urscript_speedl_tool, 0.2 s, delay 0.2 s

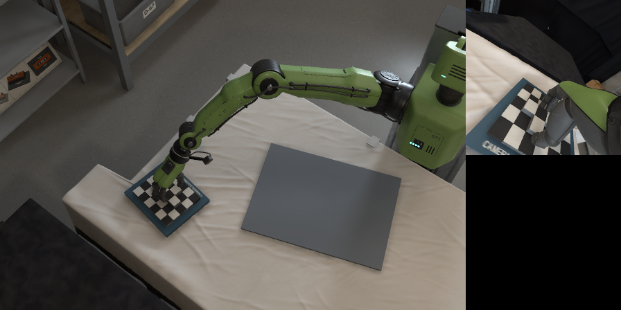R -220 1704 896, -3 100 0, -73 -2 -68, 51, tips 15 13 124, 24 78 125, 6 78 126, -11 43 56. Base. Camera 1753, -1 86 52, 100 1 0

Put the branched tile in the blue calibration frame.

speedl(in_tool([-0.001, 0.000, 0.004, 0.00, 0.00, 0.00]), a=5)
rq_move(160)
set_thumb([0.000, 0.000, 0.000])
set_index([0.000, 0.000, 0.000])
set_middle([0.000, 0.000, 0.000])
set_ring([0.000, 0.000, 0.000])
set_base([0.000, 0.000, 0.00])
